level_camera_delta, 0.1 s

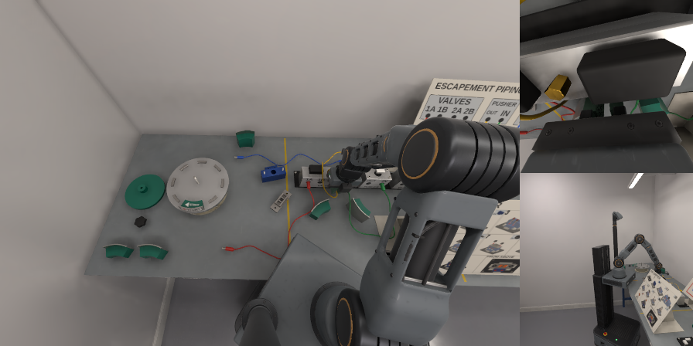R 285 678 327, -1 100 -1, 100 1 -3, 12. Base. Head 35 60. Camera 734, 0 87 50, 100 0 0

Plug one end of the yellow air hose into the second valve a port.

R500500502500500500513 B500500500
